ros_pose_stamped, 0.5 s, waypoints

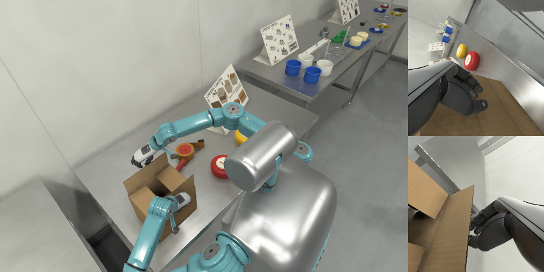R 624 66 1052, 35 -3 -94, 42 90 12, 12, tips 15 31 124, 22 56 126, 4 59 125. L 383 99 974, 34 -3 -94, 9 100 0, 16, tips 16 -30 124, 21 -62 125, 4 -59 125. Base. Camera -83 457 1946, 47 -54 -70, -78 -62 -4
right_pose: {position: {x: 0.6238, y: 0.0664, z: 1.0524}, orientation: {x: 0.222, y: 0.959, z: 0.025, w: 0.175}}
right_gripper: {position: 0.0115}
right_thumb: {thumb_x: 0.0154, thumb_y: 0.0309, thumb_z: 0.1244}
right_index: {index_x: 0.0216, index_y: 0.0561, index_z: 0.1260}
right_middle: {middle_x: 0.0041, middle_y: 0.0588, middle_z: 0.1254}
left_pose: {position: {x: 0.3828, y: 0.0988, z: 0.9739}, orientation: {x: 0.044, y: 0.984, z: -0.007, w: 0.172}}
left_gripper: {position: 0.0160}
left_thumb: {thumb_x: 0.0157, thumb_y: -0.0295, thumb_z: 0.1243}
left_index: {index_x: 0.0213, index_y: -0.0622, index_z: 0.1252}
left_middle: {middle_x: 0.0042, middle_y: -0.0589, middle_z: 0.1254}
base: {forward: 0.0000, left: 0.0000, turn_left: 0.000}

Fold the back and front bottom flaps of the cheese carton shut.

right_pose: {position: {x: 0.5792, y: 0.0733, z: 1.0462}, orientation: {x: 0.225, y: 0.972, z: 0.009, w: 0.064}}
right_gripper: {position: 0.0000}
right_thumb: {thumb_x: 0.0150, thumb_y: 0.0404, thumb_z: 0.1244}
right_index: {index_x: 0.0215, index_y: 0.0509, index_z: 0.1259}
right_middle: {middle_x: 0.0041, middle_y: 0.0508, middle_z: 0.1255}
left_pose: {position: {x: 0.3881, y: 0.0981, z: 0.9637}, orientation: {x: 0.044, y: 0.984, z: -0.008, w: 0.173}}
left_gripper: {position: 0.0006}
left_thumb: {thumb_x: 0.0151, thumb_y: -0.0370, thumb_z: 0.1243}
left_index: {index_x: 0.0213, index_y: -0.0532, index_z: 0.1254}
left_middle: {middle_x: 0.0043, middle_y: -0.0508, middle_z: 0.1254}
base: {forward: -0.0001, left: -0.0004, turn_left: 0.000}
